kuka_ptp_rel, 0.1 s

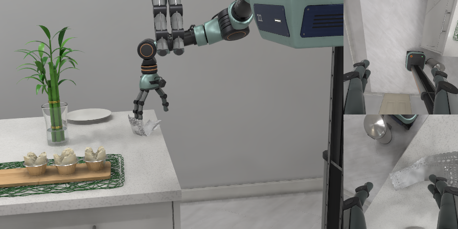R joints -6 62 77 63 -79 -48, 375 -610 985, -2 -1 -100, 80 60 -2, 119, tips 0 -69 145, 12 67 147, -12 67 147. L joints -6 142 117 -43 63 -71, 412 361 1343, 0 0 -100, 0 -100 0, 126, tips 0 75 145, 12 -74 147, -12 -74 147. Torso joints 906. Camera 485 1097 1415, -10 -96 -25, -99 12 -4

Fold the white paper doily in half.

R: PTP_REL {A1 -1.71, A2 2.79, A3 1.24, A4 4.95, A5 2.31, A6 -2.03}
R: GRIP(125.6)
L: PTP_REL {A1 -0.16, A2 0.06, A3 -0.16, A4 0.08, A5 -0.03, A6 -0.12}
